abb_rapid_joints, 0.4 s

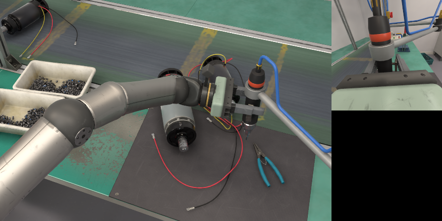R joints 22 67 5 52 74 -63 -60, 742 -451 232, 20 -98 -7, -98 -20 0, 52. Torso joints 469. Base. Camera -70 -536 975, 66 28 -70, 38 -93 -2
MoveAbsJ [21.7,66.5,4.9,52.2,73.8,-62.9,-59.6], vmax, fine, tool0;
g_MoveTo 51.6;
Set_torso [469.4];
Set_base [0.0,0.0,0.0];

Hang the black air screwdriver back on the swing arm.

MoveAbsJ [21.6,66.5,4.9,52.4,73.8,-62.9,-59.5], vmax, fine, tool0;
g_MoveTo 72.6;
Set_base [-0.1,0.0,0.0];
